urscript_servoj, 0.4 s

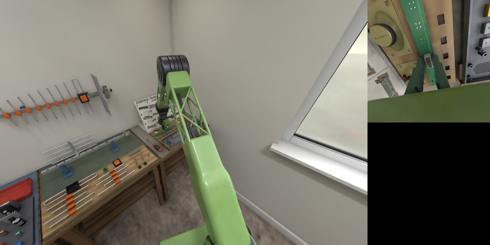R joints -6 46 95 0 39 67, 911 90 13, 0 0 -100, -87 -49 0, 21. Torso joints 555. Base. Camera 25 170 701, 79 -23 -56, -28 -96 0
servoj([-0.1060, 0.8093, 1.6543, -0.0061, 0.6811, 1.1745])
rq_move(204)
set_torso([0.555])
set_base([0.000, 0.000, 0.0000])

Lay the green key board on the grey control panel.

servoj([-0.1062, 0.8154, 1.6569, -0.0067, 0.6721, 1.1748])
set_base([0.000, 0.000, -0.0003])
